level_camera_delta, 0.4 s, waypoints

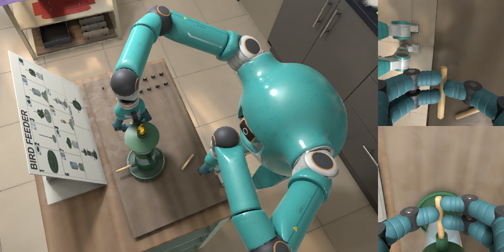R -119 892 465, 1 100 -2, 89 0 46, 1, tips 0 -11 130, 12 7 131, -12 8 131. L 150 968 353, 1 100 0, -90 1 -43, 2, tips 0 11 130, 12 -8 131, -12 -8 131. Base. Camera 1019, 6 88 47, 100 -7 0

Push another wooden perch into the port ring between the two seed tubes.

R501499498500500500499t500500500i500500500 L487491493500500500498t500493496i500506497m500506497
